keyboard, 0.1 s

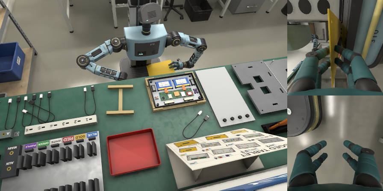R -111 1282 790, 0 100 0, 20 0 -98, 40, tips 19 -28 131, 19 28 131, -19 28 131, -19 -29 131. L 331 1348 1154, -98 1 -20, 1 100 0, 0, tips 19 3 129, 19 -8 130, -19 -8 131, -19 4 129. Base. Camera 1631, 4 86 51, 100 -5 0

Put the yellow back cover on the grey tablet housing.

L> r6 s4
